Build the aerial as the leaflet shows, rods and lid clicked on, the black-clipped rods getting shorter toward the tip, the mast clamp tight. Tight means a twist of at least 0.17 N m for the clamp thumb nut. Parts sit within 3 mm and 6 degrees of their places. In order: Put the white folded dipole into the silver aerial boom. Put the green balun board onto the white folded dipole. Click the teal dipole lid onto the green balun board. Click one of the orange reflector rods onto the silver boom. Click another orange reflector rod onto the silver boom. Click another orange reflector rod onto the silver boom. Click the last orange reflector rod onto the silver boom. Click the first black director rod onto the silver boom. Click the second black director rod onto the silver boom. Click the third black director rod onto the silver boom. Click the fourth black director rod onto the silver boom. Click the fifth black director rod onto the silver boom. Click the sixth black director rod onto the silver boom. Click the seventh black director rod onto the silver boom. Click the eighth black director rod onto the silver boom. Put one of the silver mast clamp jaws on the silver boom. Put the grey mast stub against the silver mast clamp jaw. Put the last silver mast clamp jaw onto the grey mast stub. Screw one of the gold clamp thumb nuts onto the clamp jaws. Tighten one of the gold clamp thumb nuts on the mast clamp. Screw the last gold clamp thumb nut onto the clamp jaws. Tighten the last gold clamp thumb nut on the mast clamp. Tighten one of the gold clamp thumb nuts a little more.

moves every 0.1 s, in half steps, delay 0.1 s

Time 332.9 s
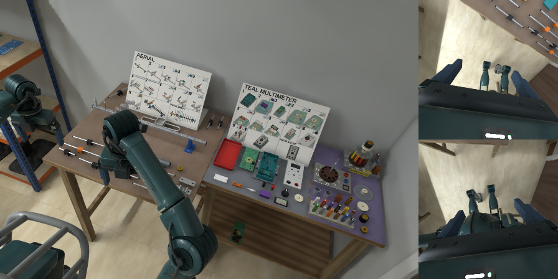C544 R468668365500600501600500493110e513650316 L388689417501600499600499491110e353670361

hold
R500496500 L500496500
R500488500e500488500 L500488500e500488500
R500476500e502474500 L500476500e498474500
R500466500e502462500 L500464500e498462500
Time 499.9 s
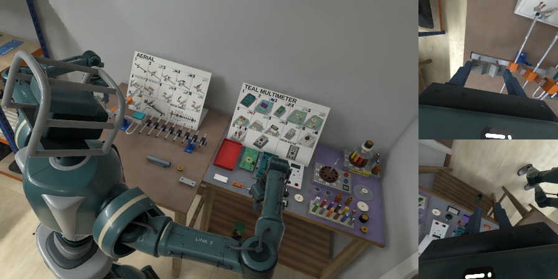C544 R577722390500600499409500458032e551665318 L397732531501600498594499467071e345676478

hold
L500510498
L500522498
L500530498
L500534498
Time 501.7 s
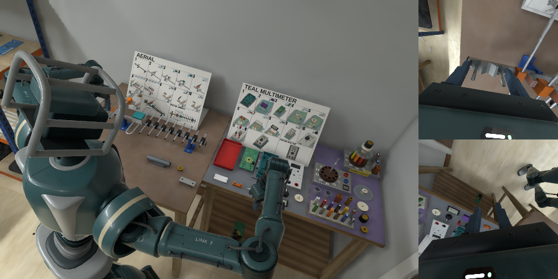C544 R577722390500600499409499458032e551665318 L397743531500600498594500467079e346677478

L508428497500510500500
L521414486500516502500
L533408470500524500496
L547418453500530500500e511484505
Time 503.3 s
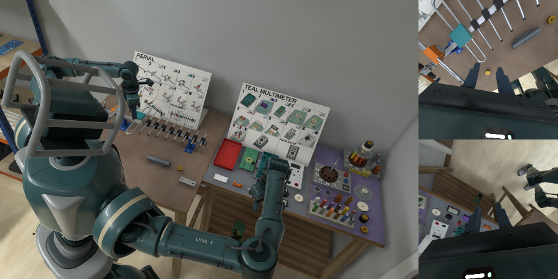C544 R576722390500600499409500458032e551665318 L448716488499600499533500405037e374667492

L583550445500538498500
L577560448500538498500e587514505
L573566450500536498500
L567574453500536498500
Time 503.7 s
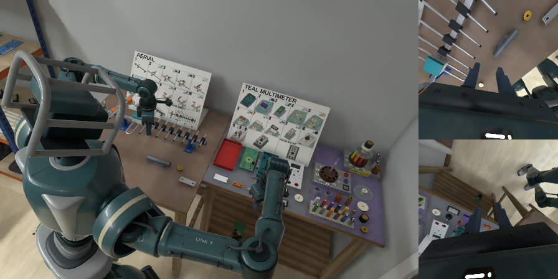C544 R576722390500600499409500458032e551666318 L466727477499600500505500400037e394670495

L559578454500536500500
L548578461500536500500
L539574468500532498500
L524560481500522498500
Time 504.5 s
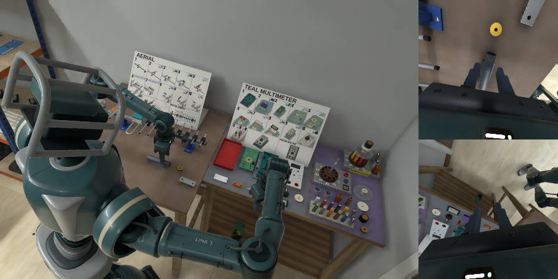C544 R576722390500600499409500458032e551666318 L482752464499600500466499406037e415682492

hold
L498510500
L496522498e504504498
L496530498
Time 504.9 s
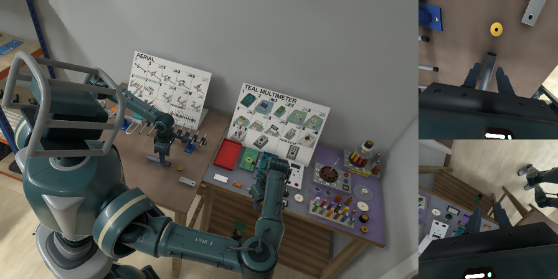C544 R577722390500600499409500458032e551666318 L482754464499600500466499406037e415683492

L498530498
L498524498
L498516500
hold
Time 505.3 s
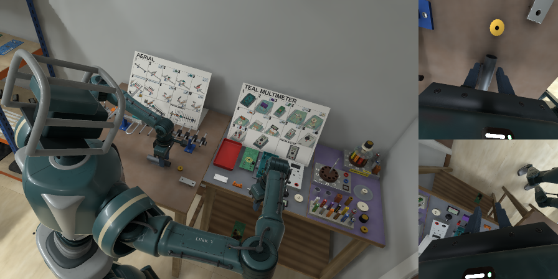C544 R577722390500600499409499458032e551665318 L481760464499600500467499406037e415685491

L500502500
L500500500500500500476
hold
hold
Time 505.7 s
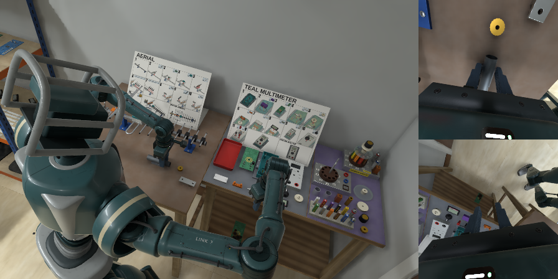C544 R577722390500600499409500458032e551665318 L481760464499600500466499406027e415686491

hold
L500498500
L502486500
L500470502500498500500
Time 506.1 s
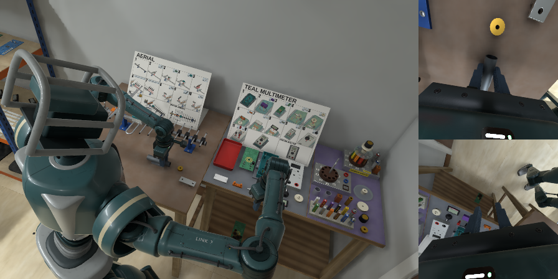C544 R577722390500600499409500458032e551665318 L481760464499600499466499406024e415686491

L493450513500490500500
L484434524500480500500
L478420539500472500500
Re500500502 L471416547500468502500e455454511
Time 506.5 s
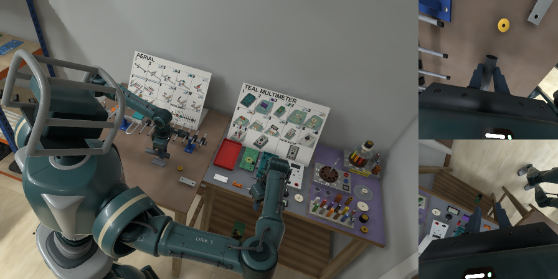C544 R577722390500600499409499458032e551665318 L479748468499600500476499403024e412681493

Re500500502 L468414556500466502500e451454509
L466414560500466500500e446460506
L460422562500464500500e446464502
L453428565500464500500
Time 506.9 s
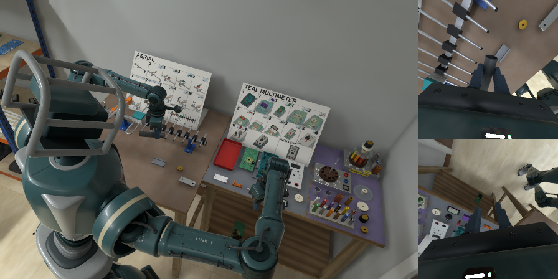C544 R577722390500600499409499458032e551665318 L472729480499600499502499400024e401672494

L445436566500464500500
L439442569500464500500
L435454571500466502500
L435462573500468502500
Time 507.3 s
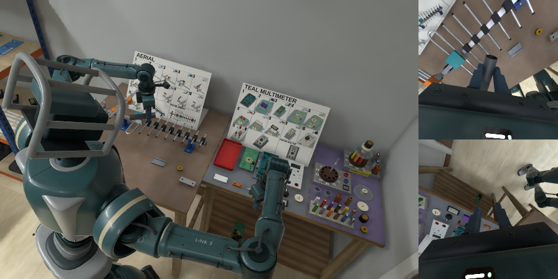C544 R576722390500600499409500458032e551666318 L460716494500600499529499404024e387667494

L429472574500468500500e443494490
L423480570500468500500e442496488
L421486567500470502500e444502486
L418490563500472502500e450506485
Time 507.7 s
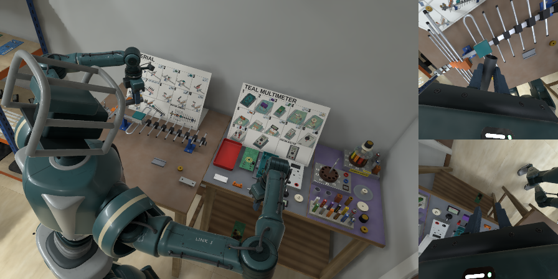C544 R576722390500600499409500458032e551665318 L444710510500600498552499414024e374666492

L414494561500472500500e446508482
L410498560502472500500
L412508558502472502500
L413516553500472502500
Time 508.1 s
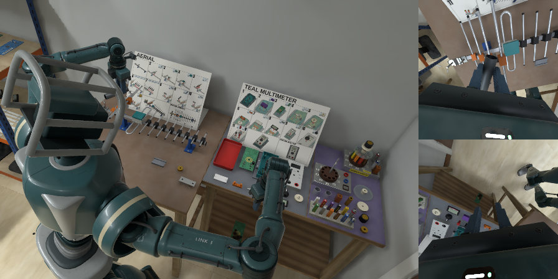C544 R576722390500600499409500458032e551665318 L425709523500600499568499427024e362668488

L415528551500468500500
L416540547500466500500
L426562538500466500500
L441578528500466500500
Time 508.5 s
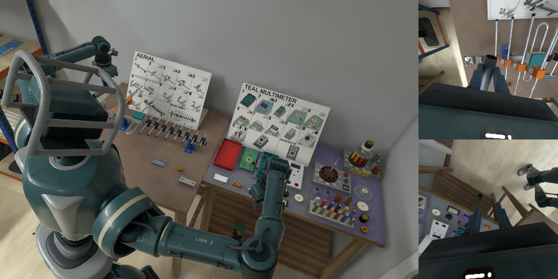C544 R576722390500600499409500458032e551665318 L407717534500600498584499446024e354672484

L462582518500470502500
L477578510502476502500
L490562505502486500500
L498542502500492498500
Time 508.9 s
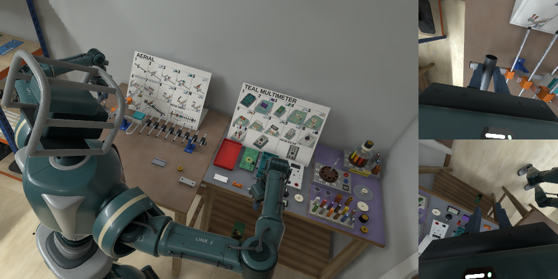C544 R577722390500600499409499458032e551665318 L399735537500600499593500464024e350675482

L500520500
hold
hold
L500502498498500502500
L500506498496500502500
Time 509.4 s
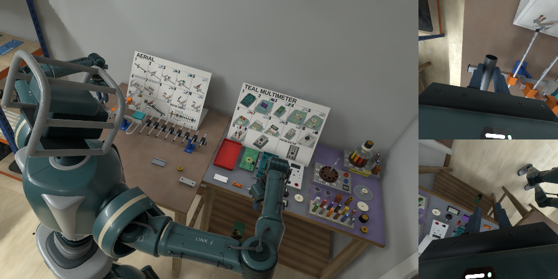C544 R577722390500600499409500458032e551665318 L399739537501600499594499466024e350676482

L500508500494500503500
L502508500494502503500
hold
L500502498498500500514
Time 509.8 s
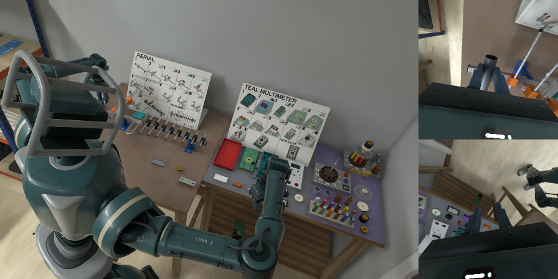C544 R577722390500600499409500458032e551665318 L399740537499600495594499466024e352677483

L500500500500500500509
hold
L500500500
L500496500
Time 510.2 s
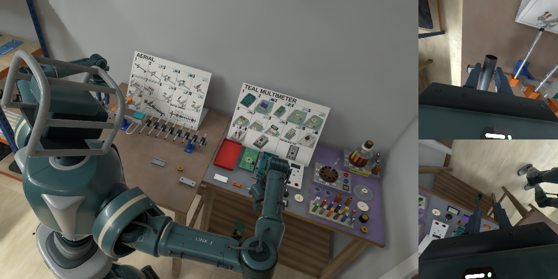C544 R577722390500600499409500458032e551665318 L399740537499600495594500466033e353677483

L500484500
L502470500
Re500500502 L510458501500502500500e504486504
L523450506500506500500e515482508
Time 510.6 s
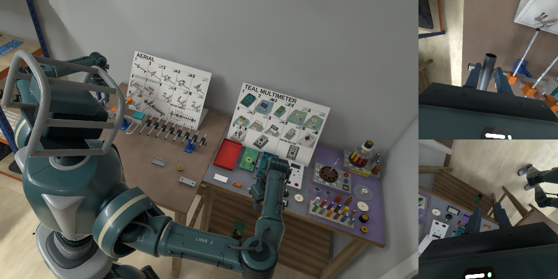C544 R577722390500600499409500458032e551665318 L399737537499600495594500466033e352676483

L545438505500514500500
L567432503498522500505
L580434498500528500500
L587440489500530500500
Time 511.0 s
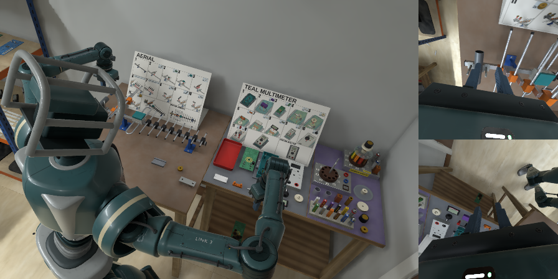C544 R576722390500600499409500458032e551665318 L408724538498600495590499456034e358672486

L592450474500532500500
L595458462500536500500e554474516
L591474450500536500500
L588486440500536500500
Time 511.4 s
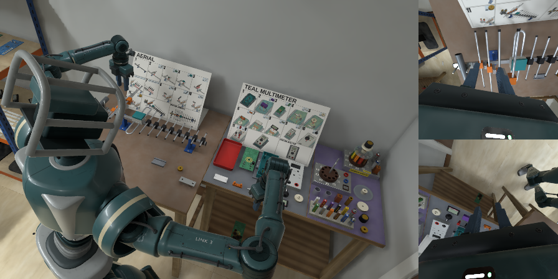C544 R576722390500600499409499458032e551665318 L428713533497600495576499435038e370667491

L583500431500536498500
L579510427500534498500
L574520422500532498500
L572528418500532500500e539500506
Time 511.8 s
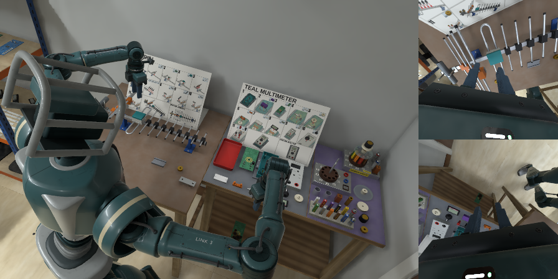C544 R577722390500600499409500458032e551665318 L446712519497600497556499417038e379666493

L566532419500530500500e543500506
L564534417500528498500e547506505
L563538415500528498500e553512505
L564538417500528498500e559512502
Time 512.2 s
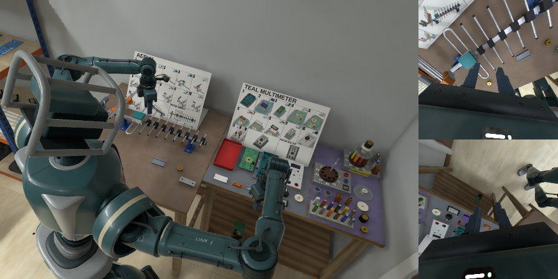C544 R577722390500600499409500458032e551665318 L461719501496600498536500407038e389667494

L560540417500528498500e560512500
L555544416500526498500e564512495
L556542420500526498500
L556542422498526500500
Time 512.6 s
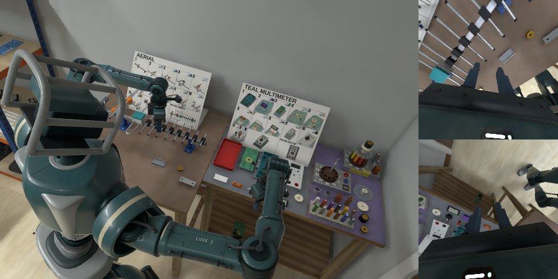C544 R577722390500600499409500458032e551665318 L474728483497600499516500401038e402669494

L556544424498526498500
L554552420500528498500
L556550424500528498500
L562548421500528498500e579520468
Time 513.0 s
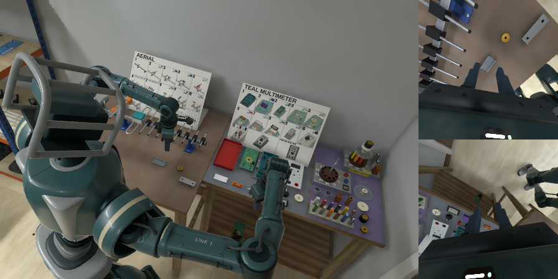C544 R577722390500600499409500458032e551666318 L486738466497600499495499400038e418675491

L564546423500526498500
L564544425500528498500
L563540433500526498500
L560536441500524498500
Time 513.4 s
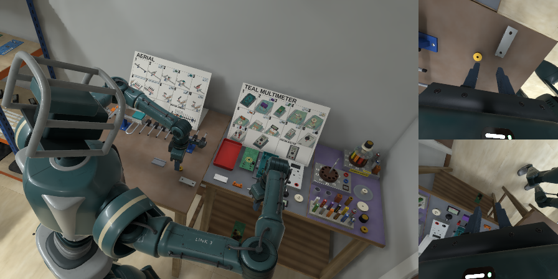C544 R577722390500600499409500458032e551665318 L500748449497600500474499403038e436680482

L540530462500516498500
L521522486500508498500
L508512497
L502504500
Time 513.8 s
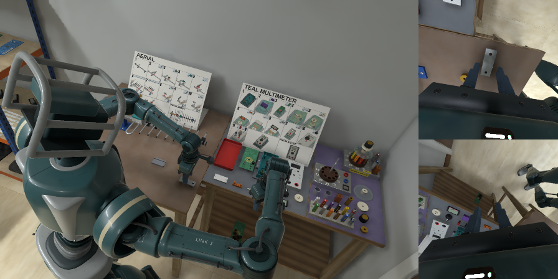C544 R577722390500600499409500458032e551665318 L509755440498600500462499407038e445685474

hold
hold
L498514502
L498526502
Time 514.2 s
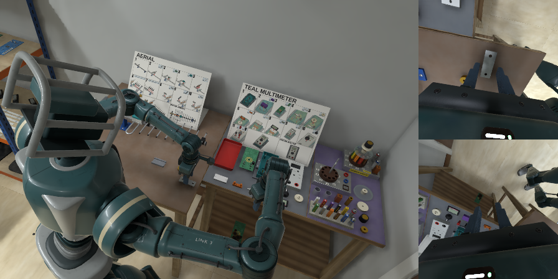C544 R577722390500600499409500458032e551665318 L510755440498600500462499407038e446686474

L498528500
L500520500
L500510500
L500504500
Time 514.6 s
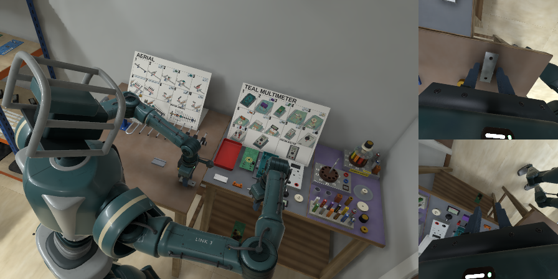C544 R577722390500600499409500458032e551665318 L509761440498600500462499407038e445689474

Le500492500
L500500500500500500476
hold
hold
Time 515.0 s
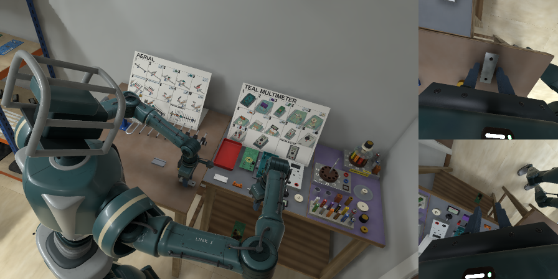C544 R577722390500600499409500458032e551665318 L509761440498600500462499407038e446688473

hold
hold
hold
hold
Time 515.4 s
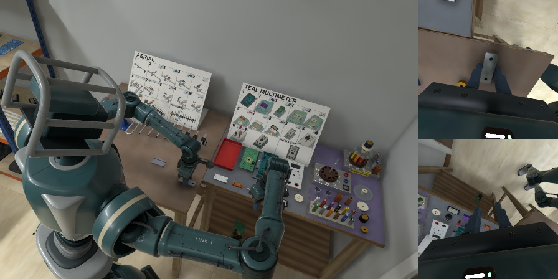C544 R577722390500600499409500458032e551665318 L509761440498600500462499407026e446688473

hold
L500498500
L498486502
L494474505
L476466517
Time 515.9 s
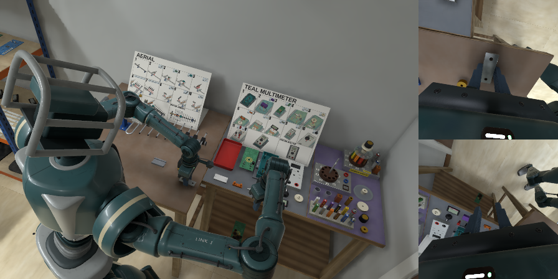C544 R577722390500600499409499458032e551665318 L509760441498600500462499407025e445687474

L455460531500498500500
L438454545
L429448554
L423446556e417464549
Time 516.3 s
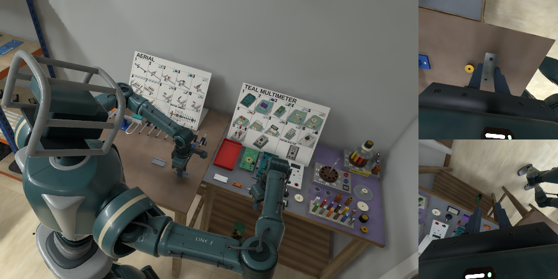C544 R577722390500600499409499458032e551665318 L501751447499600500463500407025e436682482

L423446556e418462543
L425446556500498502500e417464533
L429444554e414468527
L429444556e410468522
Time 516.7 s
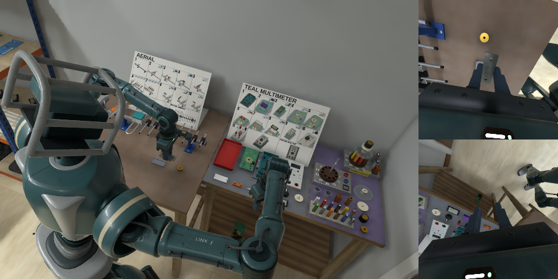C544 R577722390500600499409499458032e551665318 L484740459499600500464500407025e418675491

L428444558
L428444560
L426446562
L424446562
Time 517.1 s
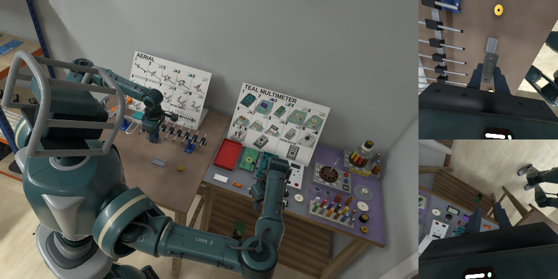C544 R577722390500600499409499458032e551665318 L469728471499600500464500407025e398669494

L424448564500498502500
L422454564
L420462565e414492481
L420466565
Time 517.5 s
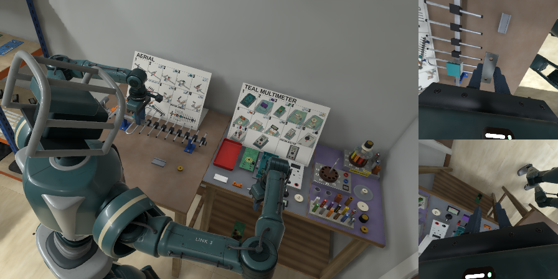C544 R577722390500600499409499458032e551665318 L452716485499600500465499406025e378667493

L421470567500498500500
L420478565
L419486567
L417496571
